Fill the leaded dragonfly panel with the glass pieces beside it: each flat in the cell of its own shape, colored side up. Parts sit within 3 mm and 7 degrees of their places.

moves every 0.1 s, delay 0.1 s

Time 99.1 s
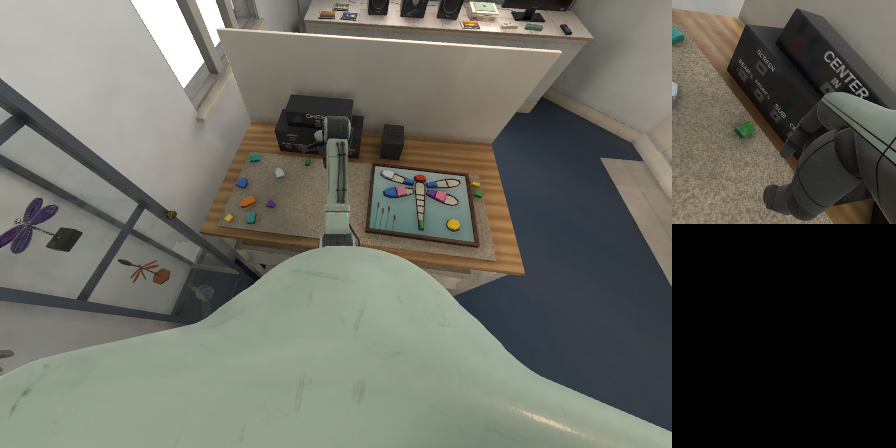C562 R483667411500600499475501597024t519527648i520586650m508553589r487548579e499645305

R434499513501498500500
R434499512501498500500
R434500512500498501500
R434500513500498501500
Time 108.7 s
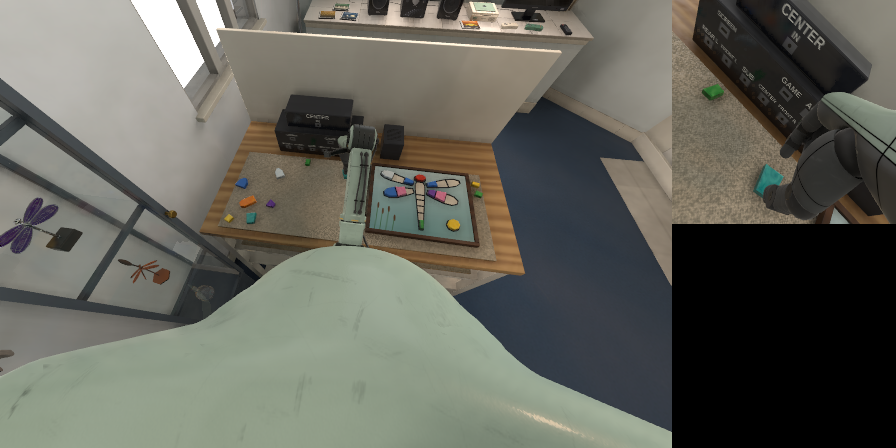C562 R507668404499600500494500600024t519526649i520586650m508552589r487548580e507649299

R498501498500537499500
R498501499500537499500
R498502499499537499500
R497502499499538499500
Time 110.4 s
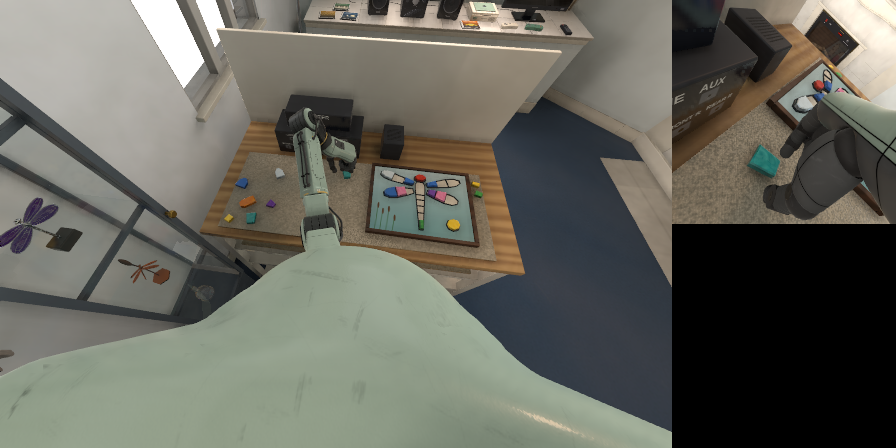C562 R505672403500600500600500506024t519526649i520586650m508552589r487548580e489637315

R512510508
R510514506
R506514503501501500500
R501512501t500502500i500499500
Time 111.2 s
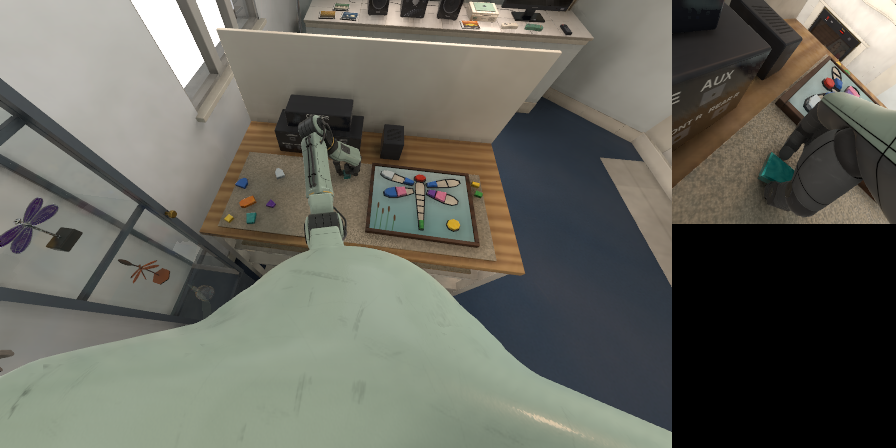C562 R510680406500600500600500506019t519530649i520584650m508552589r487548580e491636316

Rt500502499i500497499
R499501500t501507498i501495498m500500499r500500498
R499497500t501511498i501491498m500500496r500500496
R499491500t501511498i501490498
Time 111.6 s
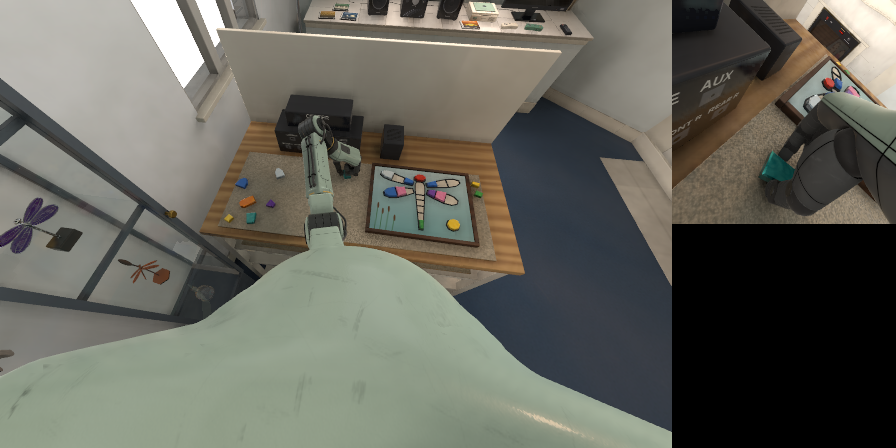C562 R510680406500600500600500505015t519532649i520580650m508552589r487548580e491636316

R500483500t501510498m500500496r500500496
R500478500m500500496r500500497
R500485500m500500496r500500497
R500495500m500500496r500501497
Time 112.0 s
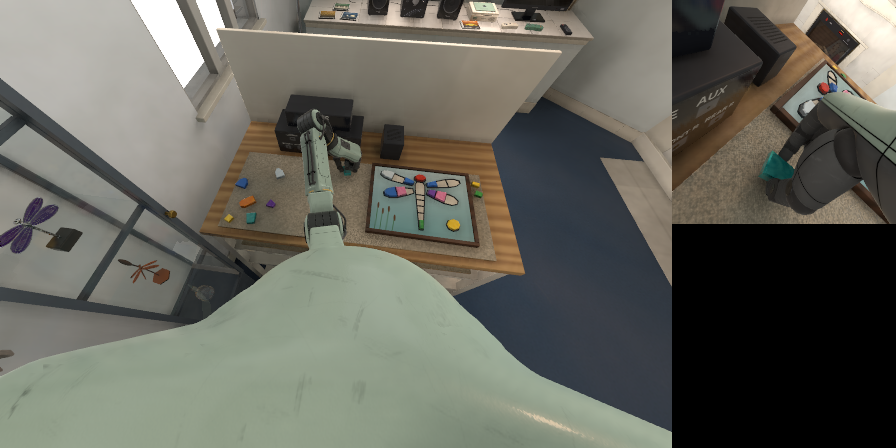C562 R510674406500600501600500506013t520534648i520580650m508553584r487549574e491635317

hold
Rm500500496r500501497
R501499500500499500500
R507494499500496500500m500501497r500501497
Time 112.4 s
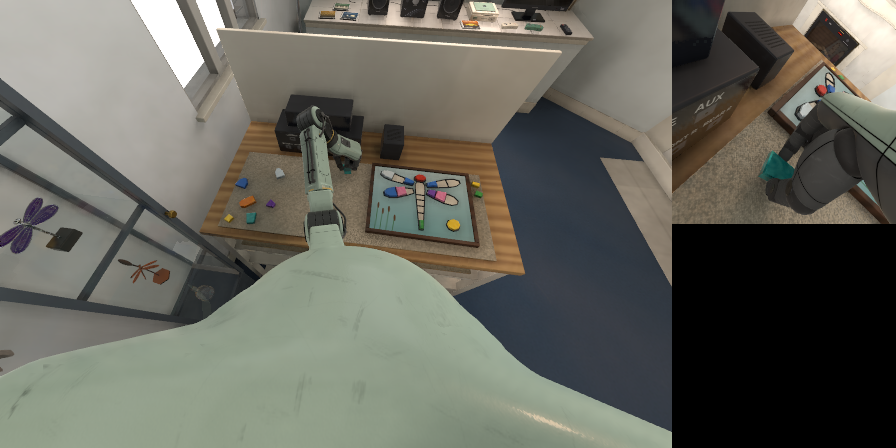C562 R510673406500600500600500506013t520534648i520580650m508553579r487550571e491635317

R515489497500491500500
R530488495500482500500
R544491492500474500500
R551494491500470500500r500501499
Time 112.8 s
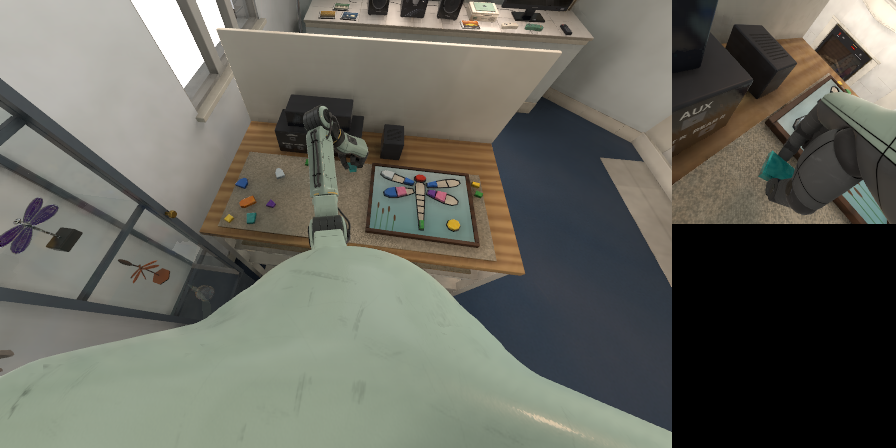C562 R515669405500600500599500517014t520534648i520580650m508554576r487551568e495639313

R553497491500469500500
R552500491500469500500
R551502491501469500500
R550505492501470500500
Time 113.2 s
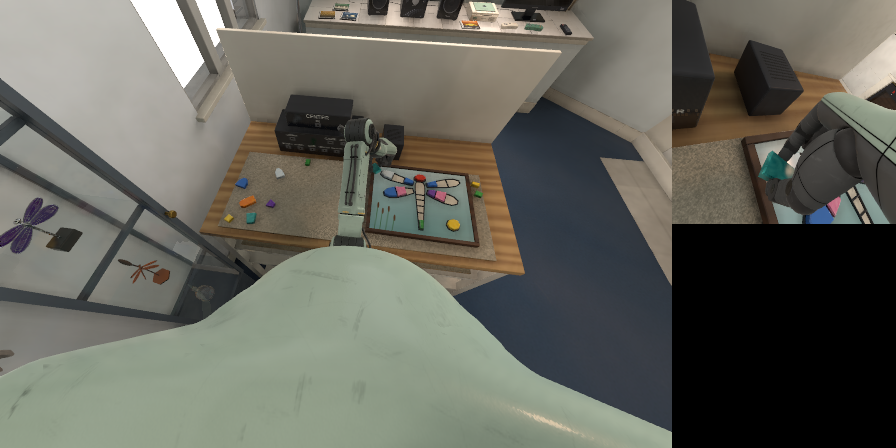C562 R537667402500600499581501559014t520534648i520580650m508554576r487552567e508647302

R548508492501471500500
R537511494501478500500
R522512496501487500500
R509509498500494500500
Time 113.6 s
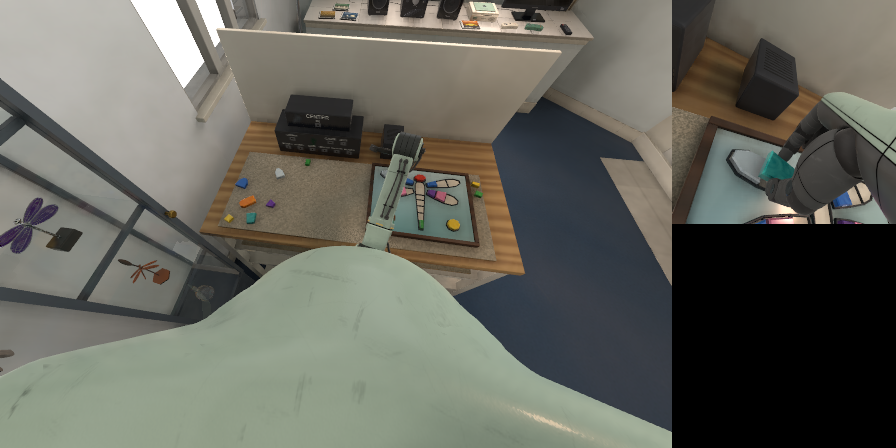C562 R560670398500600500545500589014t520534648i520580650m508554576r487552567e521649297

hold
hold
R500500500
R500504501
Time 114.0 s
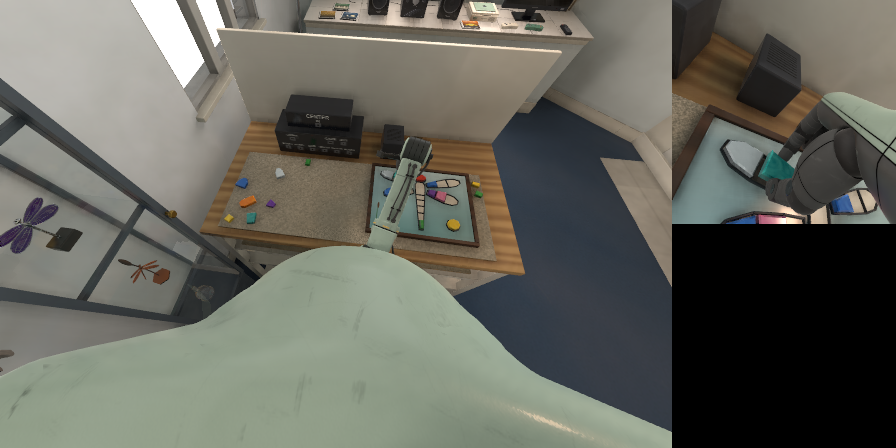C562 R562673398500600500540500592014t520534648i520580650m508554576r487552567e523649296

R500507501500501500500
R500508500
R500506500
R500505500
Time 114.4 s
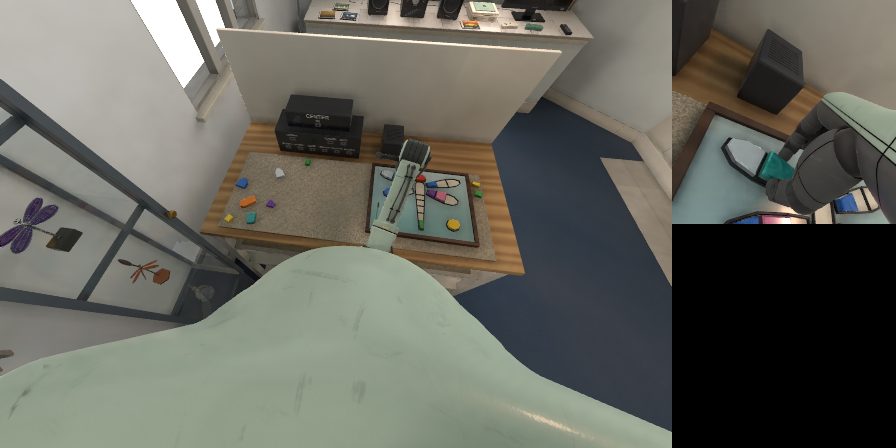C562 R562675398500600500541500591014t520534648i520580650m508554576r487552567e522649295

R500505500
hold
R500502500t500507498i501492498
R500501500t500502500i500497500
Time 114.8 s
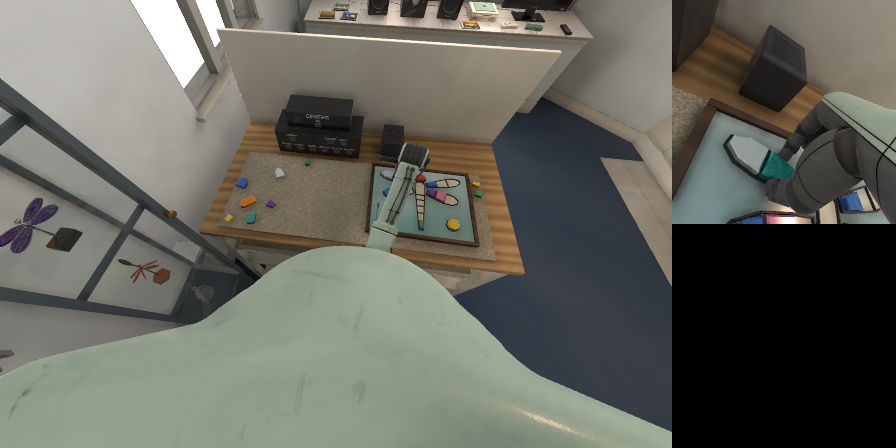C562 R562677398500600500541500591014t520534648i520580650m508554576r487552567e522649295

R500500500t500499500i500501500
hold
Ri500501500
Rt501499500i500501500
Rt500497500i499503500
Rt500497500i499504500
R500498500
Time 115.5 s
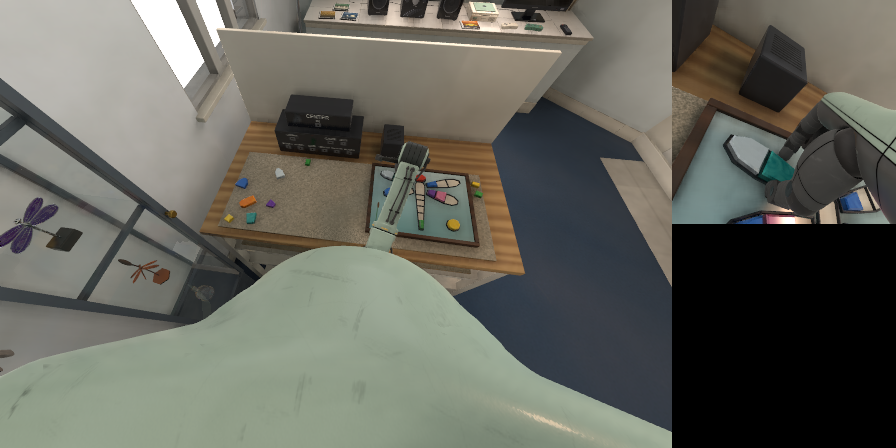C562 R562677398500600500541500591018t520531649i520582650m508554576r487552567e522649295

R500491500
R499484500500499500500i500500499m500499504r500499504
R492482502500496500500i500499500m500499508r500498506
R482484505499490499500t500502500i500497500m500499512r500497512
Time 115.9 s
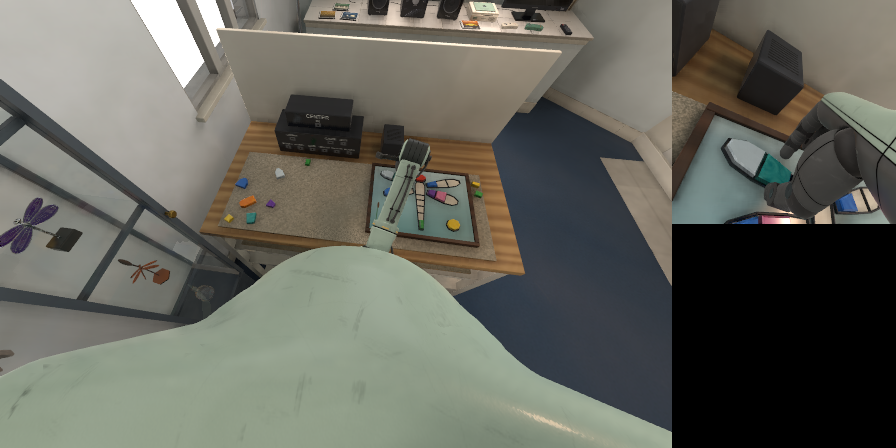C562 R562675398500600500541500591021t519529649i519585650m508554576r487552567e522649295

R464487509499479496500t500503500i500496500
R446490514499469494500
R437494516499464493500t501507499i501494499m500500499r500501499
R434497516500462493500t500499500i500499500m500500501r500500501
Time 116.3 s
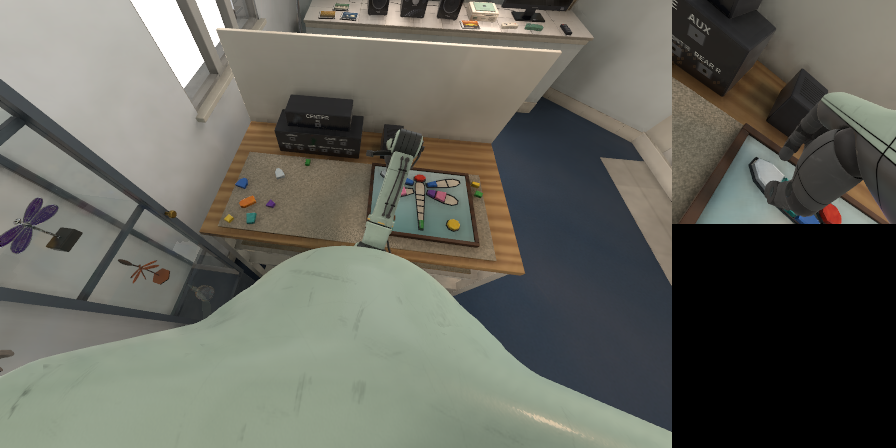C562 R550668401505600500518499598017t519531649i520582650m508552589r487548579e519648298

R434499515501462494500t500503499i500496499m500501500r500500499
R434499515502462494500t500498500i500501500m500501502r500500501
R434500515504461495500
R434500515505461495500
